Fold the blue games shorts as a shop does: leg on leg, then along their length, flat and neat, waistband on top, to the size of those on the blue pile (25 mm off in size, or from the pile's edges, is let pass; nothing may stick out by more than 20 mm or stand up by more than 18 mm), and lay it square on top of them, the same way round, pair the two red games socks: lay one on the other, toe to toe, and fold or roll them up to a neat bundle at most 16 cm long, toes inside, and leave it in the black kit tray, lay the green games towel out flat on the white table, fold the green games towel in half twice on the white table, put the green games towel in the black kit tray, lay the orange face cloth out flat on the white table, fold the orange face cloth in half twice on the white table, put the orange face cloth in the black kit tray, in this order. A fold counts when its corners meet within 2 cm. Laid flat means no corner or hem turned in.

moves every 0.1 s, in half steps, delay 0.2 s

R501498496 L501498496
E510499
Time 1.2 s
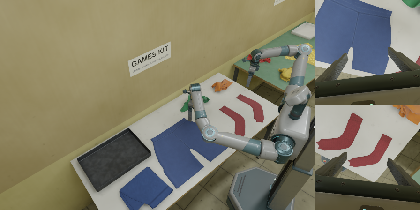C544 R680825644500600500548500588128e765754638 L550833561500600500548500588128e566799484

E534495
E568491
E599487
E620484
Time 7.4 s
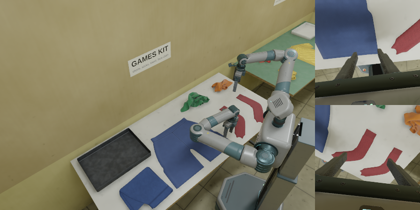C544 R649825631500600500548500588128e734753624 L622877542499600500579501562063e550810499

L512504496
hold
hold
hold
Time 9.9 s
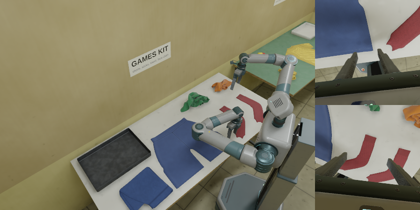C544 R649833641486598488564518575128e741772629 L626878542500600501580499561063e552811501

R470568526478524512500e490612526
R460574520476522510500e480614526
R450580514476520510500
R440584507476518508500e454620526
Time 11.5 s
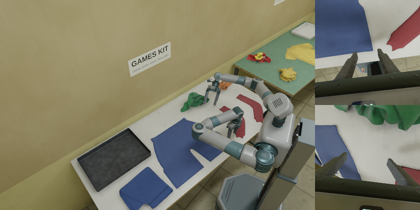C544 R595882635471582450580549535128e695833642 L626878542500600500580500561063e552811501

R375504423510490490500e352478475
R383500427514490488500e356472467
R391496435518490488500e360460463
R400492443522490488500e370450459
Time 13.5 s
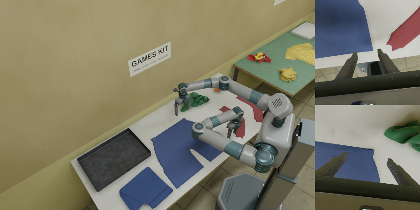C544 R533874613500600499580501560128e619801616 L626878542500600500580500561063e552811501

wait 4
R502496494
hold
hold
R502496496
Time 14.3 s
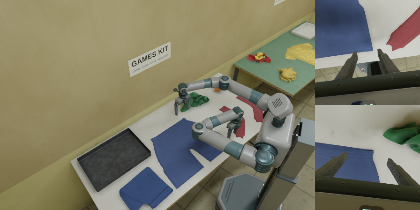C544 R533874613500600500580500560128e619801616 L626878542500600500580500561063e552811501

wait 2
E496502
E477511
E448524
E423536
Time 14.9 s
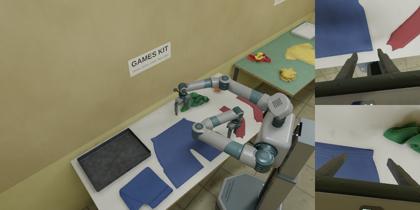C544 R533874612500600500580500560128e619801616 L626878542500600500580500561063e552811501

E415539
E431532
hold
hold
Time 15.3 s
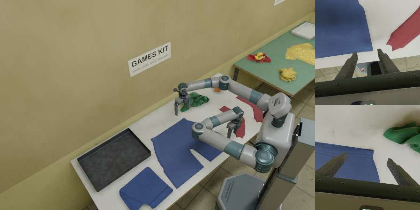C544 R533874613500600500580500560128e619801616 L626878542500600500580500561063e552811501

hold
hold
hold
hold
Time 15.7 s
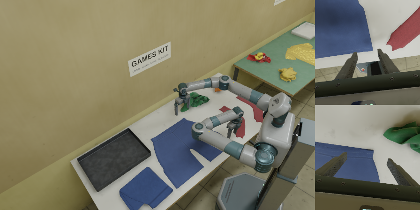C544 R533874612500600500580500560128e619801616 L626878542500600500580500561063e552811501

hold
R503504497500500500460 L501504497500500500492
R507512497500500500460 L501510497
R511526495500500500460 L504520498
R515540495500500500469 L504528498
R519552494 L506538499
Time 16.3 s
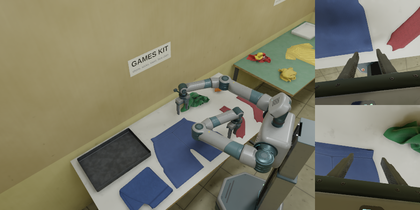C544 R534875612500600500580500560075e619802616 L626880542500600500580500561055e552812501

R520558495 L506544499
R519560494 L506546499
R515556495 L505544498
R510554493e498528496 L503544497
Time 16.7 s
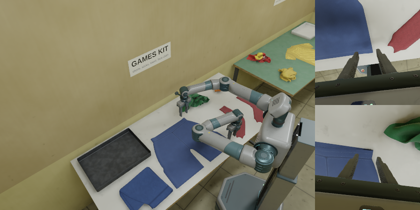C544 R536884612500600500580500560057e621806618 L627886542500600500580500561055e553816502

R507550497 L501542497
R503546497 L501542497
R503544497 L502540499
R501536497 L501536497
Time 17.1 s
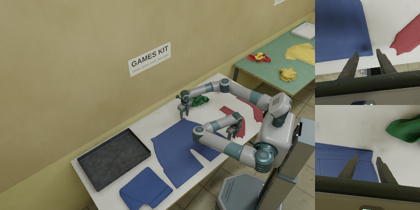C544 R538895611500600500580500560057e622812619 L628895542500600500580500561055e554822501

R501530497 L501530497
R501522497 L501520497
R501512497 L501514497
R501504497
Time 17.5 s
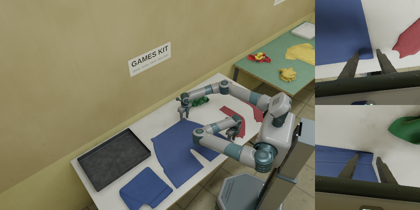C544 R538901611500600500580500560057e622816618 L628901542500600500580500561055e554826501

hold
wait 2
R501502497 L501500497
R501504497 L501504497
R501508497 L501506497
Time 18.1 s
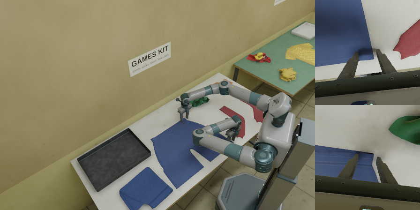C544 R538902611500600500580501560056e622816618 L628902542500600500580500561055e554827500

R501510497 L499508498
hold
hold
R501506497501500497480 L501504497500500500480
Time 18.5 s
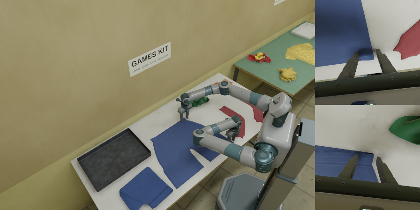C544 R538902611499600499580501560056e622816618 L628902542500600500580500561055e555827500

L501502497
R501504497
L502502499
hold
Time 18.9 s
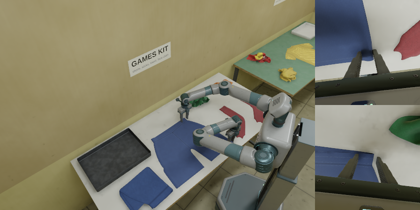C544 R538902611499600499580501560056e621817618 L628902542499600500580501561036e555827501

hold
R504506500
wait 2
R504504500502500499490 L501502497502500499490
R504504498502500499490 L501502497502500499490
R502504499502500499490 L501502497500500500490
R501504497501500497490 L500502496499500498490
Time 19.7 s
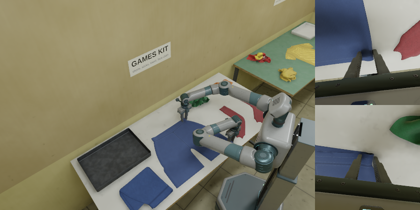C544 R538902611499600499580501560027e621817618 L627902542500600500580500561026e555827501

R501504497501500497490 L498502496499500498490
R501504497502500499491 L498500496501500497492
R502504499502500499495 L500502496500500500493
R502504499 L500502496500500500494
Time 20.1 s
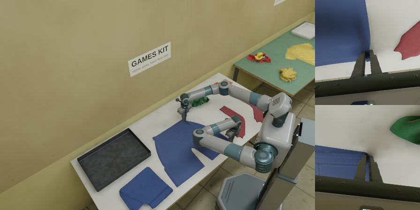C544 R537902611500600499580501560010e621817617 L627902542500600500580500561014e554827500

L501504497500502500494
L501504497500500500495
L501504497500500500495
R502504499500500500490
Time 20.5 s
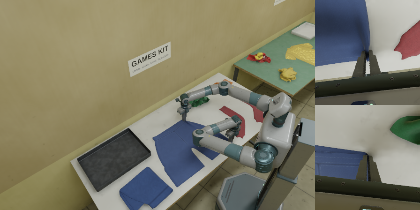C544 R537902611500600500580500560005e621817617 L627902542500600500580500560010e554827500

hold
hold
R502502499 L498500496
R501498497 L498496495
R498492496 L494486492
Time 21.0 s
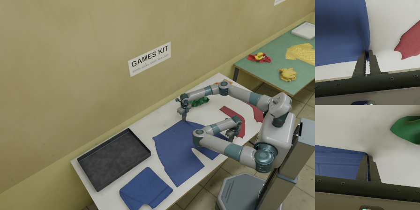C544 R537902611500600499580500561005e621817617 L627902542500600500580500561010e554827500

R496484495 L491476489
R494476492 L489464485
R493468490 L486456484
R493466490 L483450481
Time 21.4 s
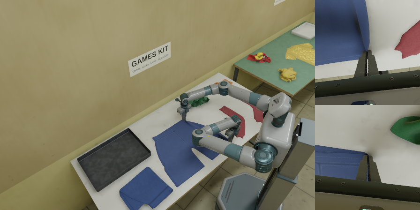C544 R537901611500600499580500561005e620816617 L626899541500600500579500561004e553825499

R491466491 L481448482
R489466490 L478448479
R488468488e484480485 L478448479
R488468488 L474448477
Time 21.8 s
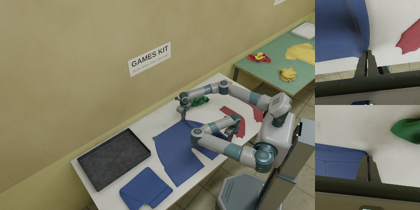C544 R535895609500600499580500561005e619813616 L622890538500600500580500561004e549819496

R488466488 L474446477
R488466488 L472446473
R488466488 L471444474
R487468486 L470446472
